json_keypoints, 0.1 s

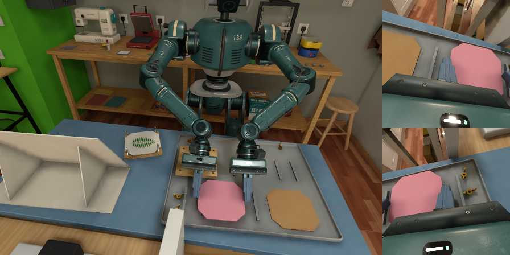R 698 -68 43, 75 -3 -66, -2 -100 2, 0. L 698 93 43, 74 3 -67, 2 -100 -2, 0. Base. Camera 1137 -61 620, -81 -5 -59, -9 100 3
{"right": {"points": [607.3, -64.6, 121.6, 698.0, -58.3, 42.6, 697.6, -78.3, 43.0]}, "left": {"points": [609.0, 89.3, 123.0, 698.4, 82.5, 42.6, 698.1, 102.5, 43.1]}, "base": [0.0, 0.0, 0.000]}

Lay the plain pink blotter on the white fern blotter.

{"right": {"points": [578.7, -59.8, 140.5, 669.2, -50.6, 61.5, 669.1, -70.6, 61.7]}, "left": {"points": [580.7, 84.4, 142.3, 670.0, 74.7, 62.1, 670.0, 95.1, 62.2]}, "base": [-0.1, -0.2, 0.000]}
